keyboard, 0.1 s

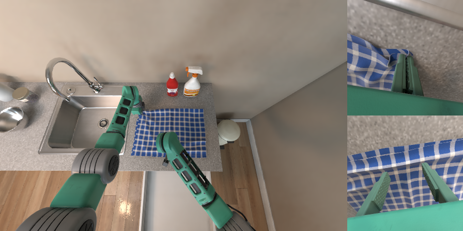R -25 766 86, 0 100 0, -100 0 -8, 68. L -225 817 341, 0 100 -1, 0 1 100, 3. Base. Head 0 69. Camera 973, 0 93 36, 100 0 0

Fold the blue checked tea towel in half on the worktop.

L> z2
